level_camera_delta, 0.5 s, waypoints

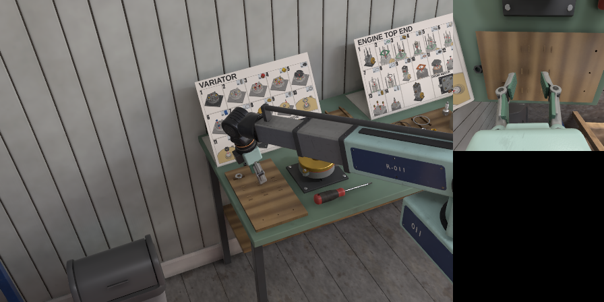R -13 1068 1229, 20 97 10, 38 2 -92, 46. Base. Camera 1120, -7 62 78, 99 11 0

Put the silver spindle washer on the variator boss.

R436508544492500526500 B500500500
